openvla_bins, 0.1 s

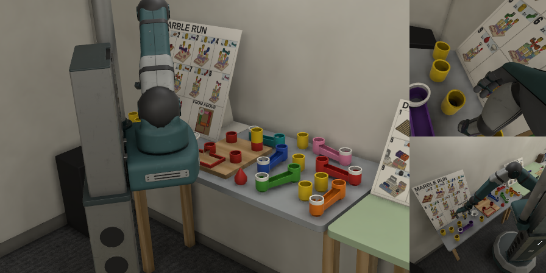R -175 -85 2121, -10 91 41, 13 -39 91, 56, tips 15 11 125, 21 82 126, 4 82 125. Base. Camera 855, -6 -92 -40

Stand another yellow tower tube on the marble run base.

122 128 133 129 127 128 148 128 128 128 128 128 128 128 128 128 128 128 128
